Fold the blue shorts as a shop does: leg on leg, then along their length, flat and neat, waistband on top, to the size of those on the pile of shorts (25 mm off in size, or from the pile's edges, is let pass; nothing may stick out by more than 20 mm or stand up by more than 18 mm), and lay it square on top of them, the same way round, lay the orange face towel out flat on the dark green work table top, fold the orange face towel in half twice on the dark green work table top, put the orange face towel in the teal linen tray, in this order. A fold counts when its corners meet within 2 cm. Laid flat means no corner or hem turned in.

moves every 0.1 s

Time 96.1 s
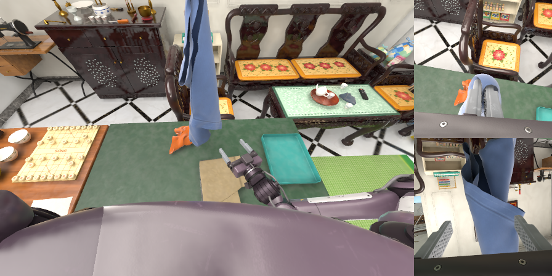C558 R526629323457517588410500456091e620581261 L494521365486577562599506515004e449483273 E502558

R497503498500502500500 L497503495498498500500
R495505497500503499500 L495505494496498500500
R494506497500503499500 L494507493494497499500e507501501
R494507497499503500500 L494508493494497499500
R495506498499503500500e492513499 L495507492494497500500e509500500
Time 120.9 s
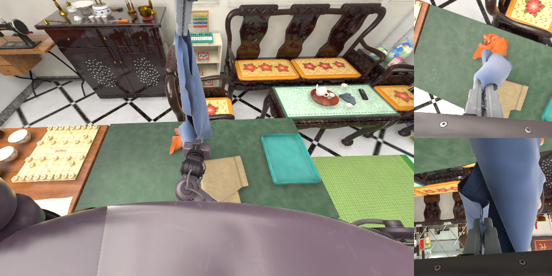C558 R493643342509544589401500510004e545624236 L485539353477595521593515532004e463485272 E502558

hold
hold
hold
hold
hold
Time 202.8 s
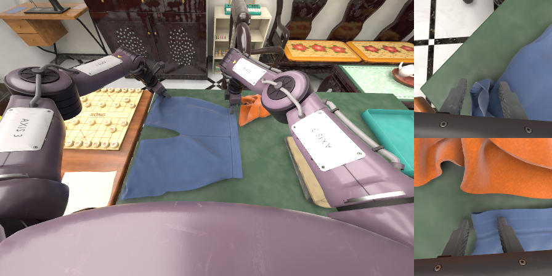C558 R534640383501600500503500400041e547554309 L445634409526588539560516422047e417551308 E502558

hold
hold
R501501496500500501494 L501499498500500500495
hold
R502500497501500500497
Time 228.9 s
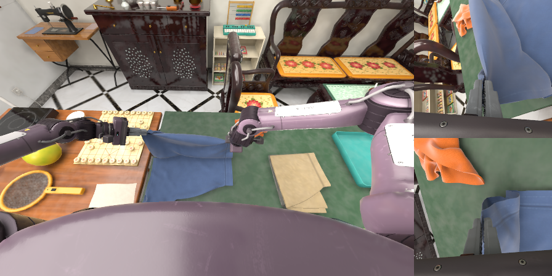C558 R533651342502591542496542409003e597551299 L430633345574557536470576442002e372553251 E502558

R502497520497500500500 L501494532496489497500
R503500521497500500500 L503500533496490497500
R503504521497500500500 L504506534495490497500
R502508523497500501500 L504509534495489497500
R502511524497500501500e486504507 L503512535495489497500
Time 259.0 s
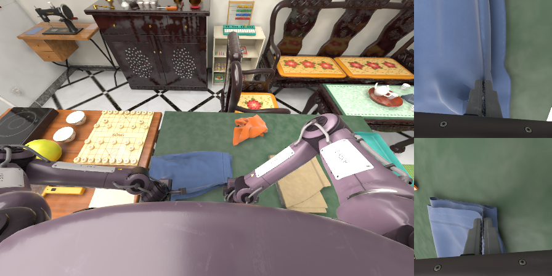C558 R531685299502581559496559419003e582578301 L457681284503597522499522403002e385575276 E502558

L499504488510500499500
L500505488510500499500e501505499
L499506489510500499500
L499508489509500499500e515518512
L499506492508500499500e515520507
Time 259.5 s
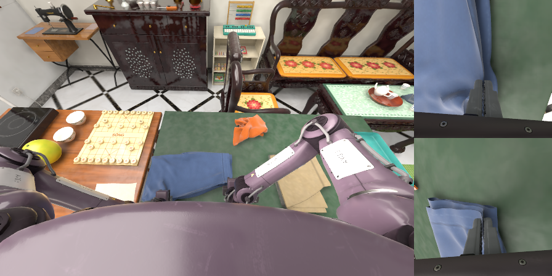C558 R531685299502581559496559419003e582577301 L457684279504592538500538408002e387579277 E502558

L500504493506500500500e511519501
L500502496504500500500
hold
hold
hold
L501500498
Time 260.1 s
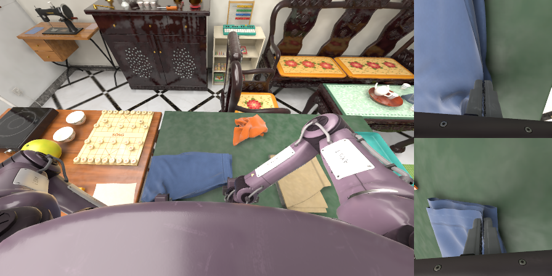C558 R531684299502581559496559419003e582577301 L456685277505590544501544410002e391584277 E502558

L501500498500500500515
L500500499500500500507
L500499499
hold
hold
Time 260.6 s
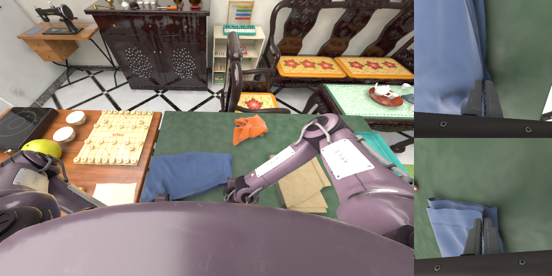C558 R531684299502581559496559419003e582577301 L456685277505590544501544410008e391584277 E502558

hold
L501499499500500500508
R502500498 Le498500496
R503501497 L500498499500500500510
R503501497 L500497498e496500493
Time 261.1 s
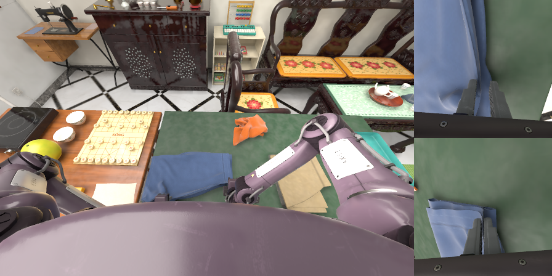C558 R532685299502581559496559419003e582577301 L456685277505590543501543410018e390584276 E502558

R503501497
R504501496 L501499499e498501495
R503500496500500500514
R502500498500500500507
hold
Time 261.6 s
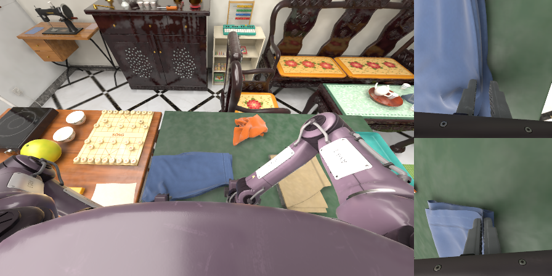C558 R533685298502581559496559420003e581577302 L456684277505590543501543410018e389584274 E502558

hold
hold
hold
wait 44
R500499499500500500508
hold
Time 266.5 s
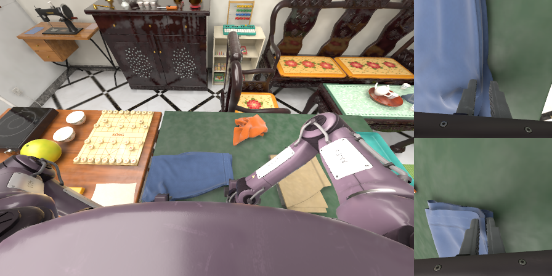C558 R533685298502581559496559419010e581577302 L456684277505590543501543410018e389584274 E502558

R501498499
hold
R500498499500500500510 L500499499501500500505
R500497496 L500497496
R499496492500500500505 L500495492500500501507e498502493
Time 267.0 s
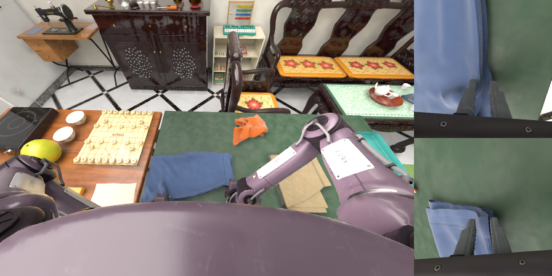C558 R533684297502581559497559419025e582577301 L456684276505590544501544410019e389585274 E502558

R499493487 L499492489e495503488
R500489484500500500507 L497489487500500500507e492501485
R504482488 L493482491498499496500e477481475
R508474495500500501508 L490474498495498493508e463456462
R511469500 L486471503493498491500e462440451
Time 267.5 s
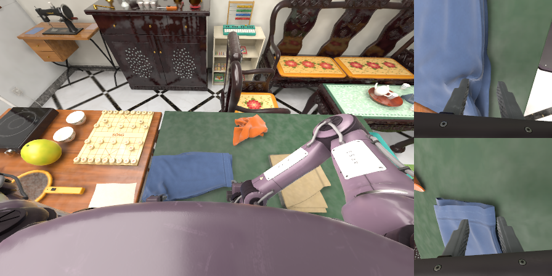C558 R534676292502581559496559419040e588576299 L453676273509591540504540408040e379577262 E502558

R513467503 L484472503492498490503
R516468506497500501503 L481478501491497492500
R519470508493499503506e527452494 L478486500490496496503
R522472510491499503500e526443490 L476493500489495498500
R522473511490499503500e540450470 L475496501488494498500
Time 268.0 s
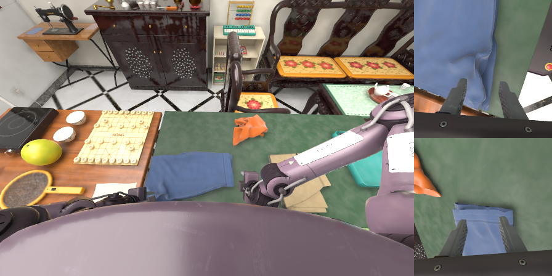C558 R544658296498587549495549413046e604555295 L440666274517596523515521403046e371552240 E502558

R520473511490499504500e550467450 L475497502488494498500
R519472510491499505504e547481442 L476496501489495498504
R516477508492499504500e533493450 L480496500491496499500e502495492
R512483505494499502500e520500464 L484497500493497499500
R507491503497500501500 L491499501e500499502
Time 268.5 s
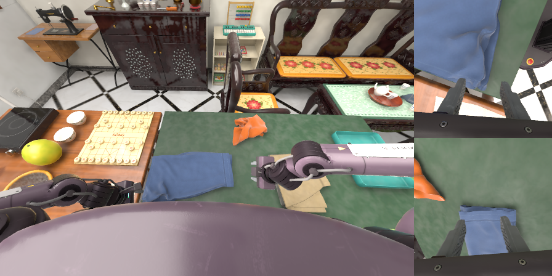C558 R552646301491593536494536407050e625546269 L429665276519598509524504403050e370547235 E502558

R503498502
R501500500
hold
L500500498500500501496
L500506499499501502500
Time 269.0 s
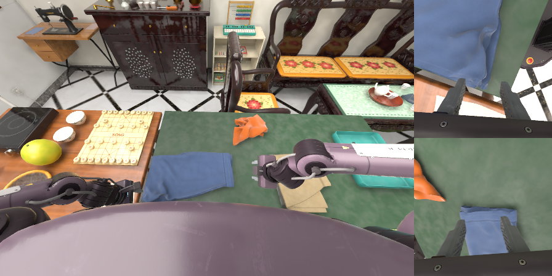C558 R552645301491593536494536407050e626545267 L429665276518598508523504403050e371547235 E502558

L500513501498502504489
L499521502497504508500
L498528502496505510495
L499528502496505510500
L499524500497504509500
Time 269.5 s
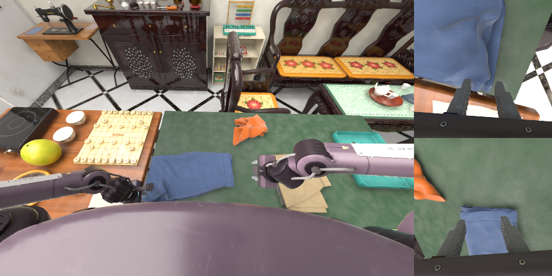C558 R552646301491593536494535407050e626545267 L428676277505600501516501401034e372558251 E502558

L499519499498503506500
L500516498
L500513498
L500512499
L501510499
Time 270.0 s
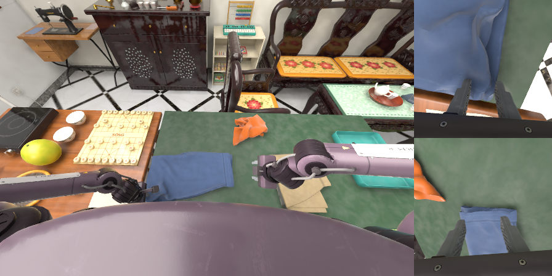C558 R552645301491593536494536407050e626545267 L428686277500600499513499401034e374565258 E502558

L501506499
L501503499
hold
hold
L500499499501500500493
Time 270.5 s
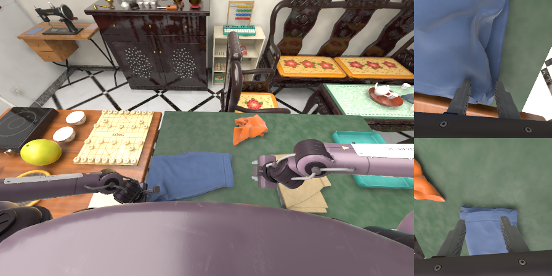C558 R552645301491593536494536407050e626545267 L428687277500600500513500401034e375566259 E502558

hold
hold
L500500500500500500504
hold
hold
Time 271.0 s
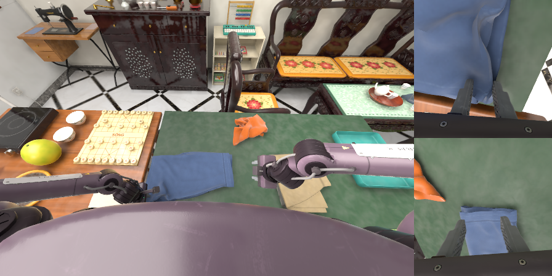C558 R552646301491593536494536407050e626545267 L428687277500600500513500401028e375566259 E502558

L500499499500500500494
hold
hold
hold
hold
hold
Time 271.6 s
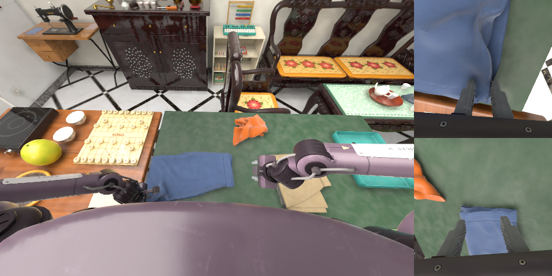C558 R552645301491593536494536407050e626545267 L428687277500600500513500401022e375566259 E502558

L501500499500500500494
hold
hold
hold
L500500499500500500495
hold
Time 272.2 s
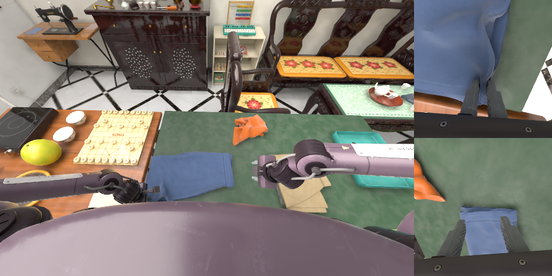C558 R552645301491593536494536407050e626545267 L428687277500600500513500401011e375566259 E502558

L500500499500500500496
hold
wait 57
L499500499
hold
hold
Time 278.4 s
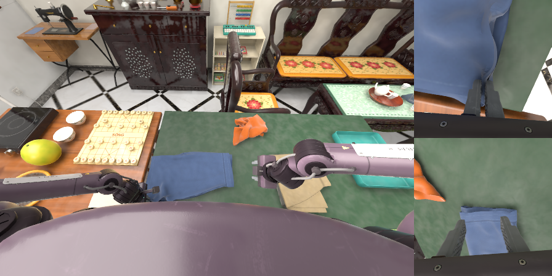C558 R552645301491593536494536407050e626545267 L428687277500600500513500401006e375566259 E502558

hold
L499498499
L498496498
L497494497
L496493496
L494493496
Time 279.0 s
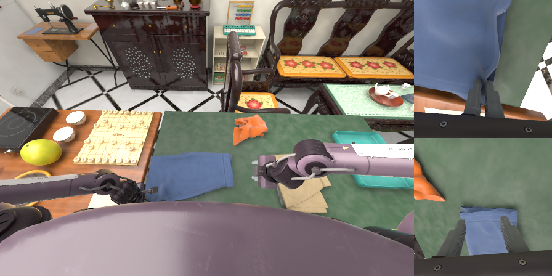C558 R552645301491593536494536407050e626545267 L427685276500600500513500401006e374564257 E502558

L493494495501499500495
L493497494
L493500494
L494501495
L495501496
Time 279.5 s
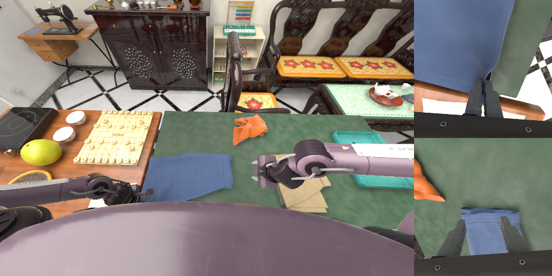C558 R552645301491593536494536407050e626545267 L423684274500600501514501401003e372561253 E502558

hold
hold
hold
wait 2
L501503500
L501507500500500500515
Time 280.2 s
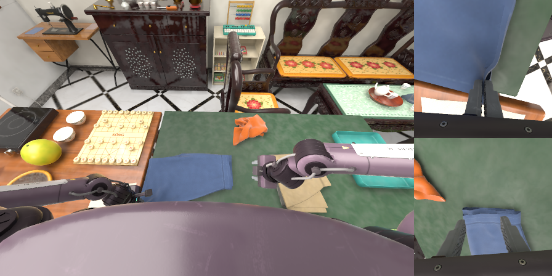C558 R552645301491593536494536407050e626545267 L423685273500600501514501401003e372561253 E502558

L501505499500500500506
hold
hold
hold
L500500500500500500508
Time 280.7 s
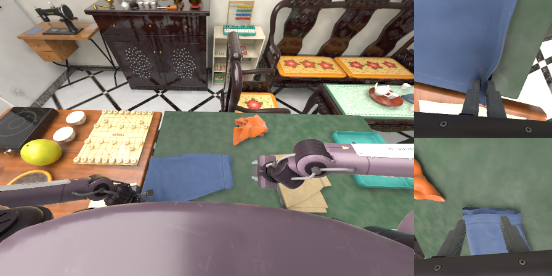C558 R552645301491593536494536407050e626545267 L423686273500600500514500401009e373562253 E502558

hold
hold
hold
hold
L501499499500500501509
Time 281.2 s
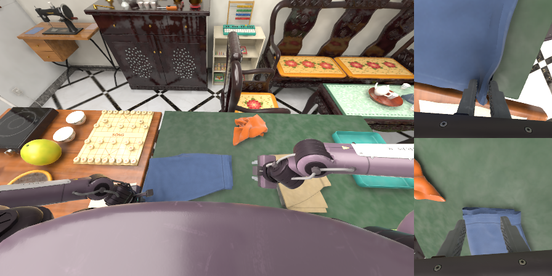C558 R552645301491593536494536407050e626545267 L423687273500600500514500401017e373562253 E502558

hold
hold
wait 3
L500499499500500500505
L500494499
L500488499
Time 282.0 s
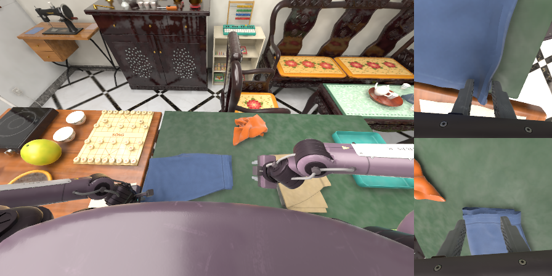C558 R552645301491593536494536407050e626545267 L423685273499600500514500401026e373562253 E502558

L500480499
L499475499500500500509
L500474500500497499500
L500476503500494498504
L499478505500490498500
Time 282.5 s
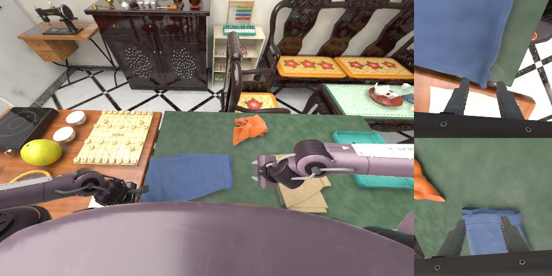C558 R552645301491593536494536407050e626545267 L423674274500600500517500402039e371554246 E502558

L499480507501487497504
L500481509501486497500
L500481509500485497504
L499481509500485497500
L498481507501485497503
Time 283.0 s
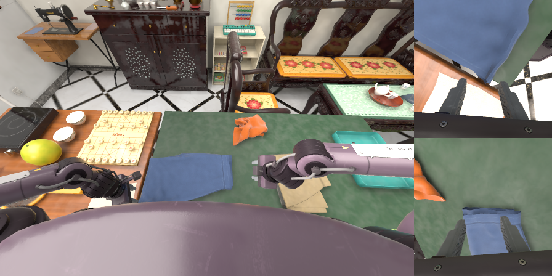C558 R552646301491593536494536407050e626545267 L422662279506600502544499410047e370549239 E502558

L498481508501485496500e500495484
L498482508501485496504
L498482508501486497500
L498481508500486497504
L498481509500485497500
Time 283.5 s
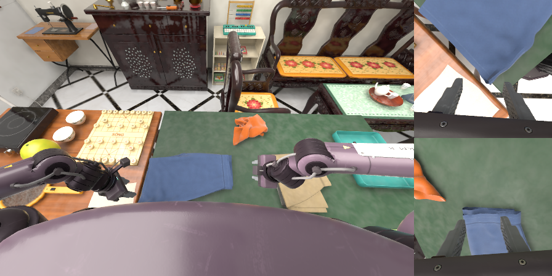C558 R552645301491593536494536407050e626545267 L421652284511599506567497426058e371545231 E502558

L499481509501486497500
L499485507501488497500
L499489504500492498500
L500494502500496499500
L500498501500499500505
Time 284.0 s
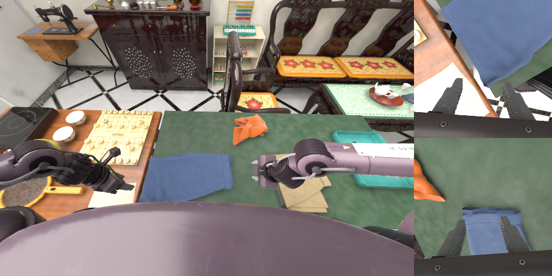C558 R552645301491593536494536407050e626545267 L420645288514599509580494440058e372544227 E502558

L500500500500500500500
hold
hold
L501499498500500500504
L501499499500500500497
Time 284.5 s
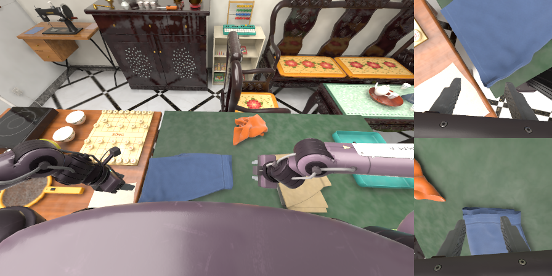C558 R552645301491593536494536407050e626545267 L420645288514599509580494440063e372544227 E502558

hold
hold
L500500499500500500507
hold
B497503499
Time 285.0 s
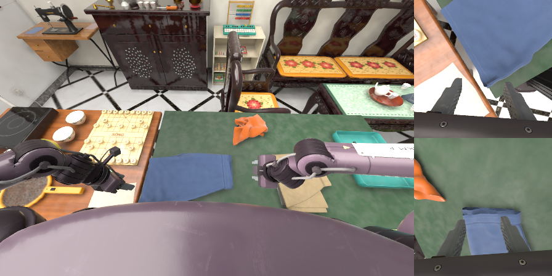C558 R552645301491593536494536407050e626545267 L420645288514599509580494440060e372544227 E502558

B489511495
B478522490
L497499495501500500500 B468531486
B463536484
L496500497 B464536484
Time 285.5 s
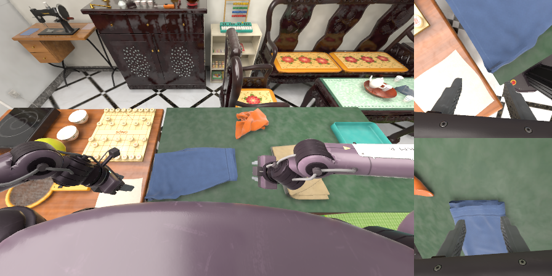C558 R552645300491593536494536407050e626545266 L420644287514599509580494440060e371543225 E502558

B469531486
B479522490
B491510495
hold
hold
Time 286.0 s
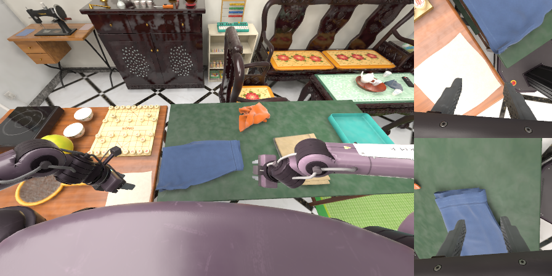C558 R553645302492593536494536407050e629545267 L421645289514598509580494440060e374544229 E502558

hold
hold
hold
hold
hold
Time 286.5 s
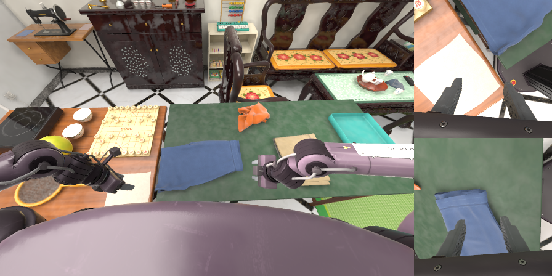C558 R552645301491593536494536407050e627545267 L420645288514599509580494440060e372544227 E502558

hold
R498501500500498499500 L504499503500503501500
R493501499499495498500e493502513 L506500506501507502500
R487502499499492498500 L507500510501512502500e497508520
R484503499499490497504e487507522 L509500513501515503500
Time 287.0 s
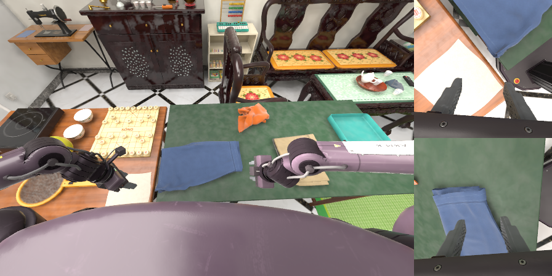C558 R549647301491593534501535406050e624547272 L422646291513599508573496432060e371546233 E502557

R483503498498489496500e486509525 L511500515501516503500
R483502499498489497500 L512500516502516503503e499512529
R483503498498489497500 L513502515502516503500
R483503497499489497500 L513501515502516503500
R482501499499489497500 L513499515502516503500
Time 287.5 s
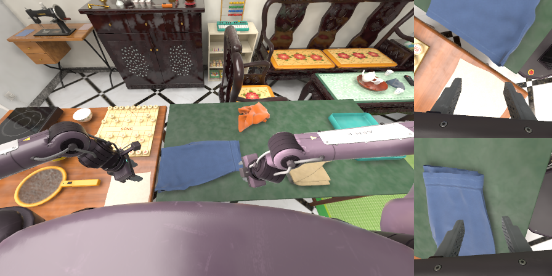C558 R539647301490595529523531408054e615549285 L428645299510599508549502413063e371552246 E502558

R483502499498489496500 L512501513501516504495
R484503499498489496500 L512501514501516504500
R484503499498489497500 L512501514502516503500
R484503499499489497500 L512500515502516503505
R484503499499489497500 L513499515501516503500
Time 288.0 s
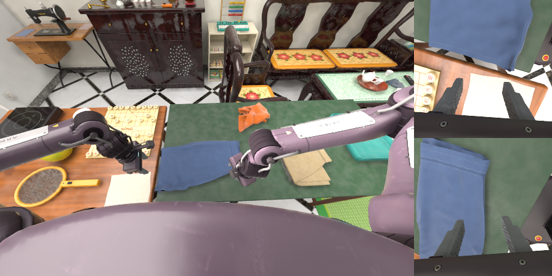C558 R530649301491597524544526414054e603550295 L435646308506600508520507402057e374557260 E502558

R483503499498489497500 L513500515501515503500
R483503499498489496504 L513502515502515503500
R484504498499489496500 L513503515502516504500
R484504498499489497500 L513503515502516504503
R483504499498489497500 L514504514501516503500
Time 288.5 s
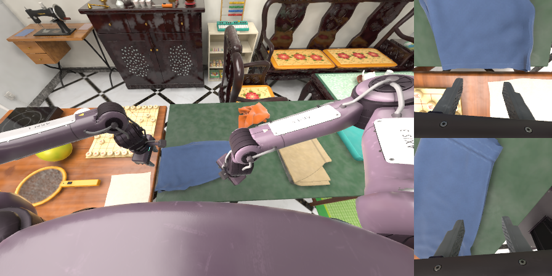C558 R521651300493598520563519425058e590551303 L442648317502600509490509401057e380561273 E502558

R483504499498489497500e476499510 L515504514501516503500
R484504498499489497500 L515504515501516503500e514503522
R486505498499489498500 L515504515501516502496
R486506498498490498500 L516504514500516501500
R486506498498491498503 L516506513499516501500e516501520
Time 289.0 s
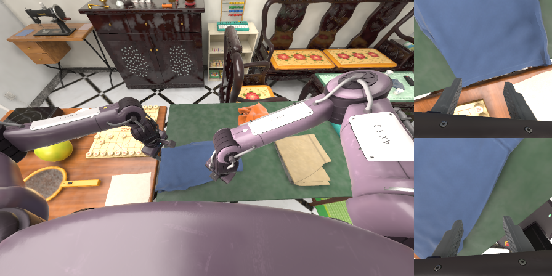C558 R513655300495599515577514438058e578552307 L449651324501600510462509408060e387564284 E502558

R485506498498491499500 L517506514499516501506e517496522
R486507498498490499500 L517506515500516501500
R486507498499490499500 L517507514500516501500
R486506498499491499495 L516509513499516501500
R487507498498491499500 L516510512499516501500
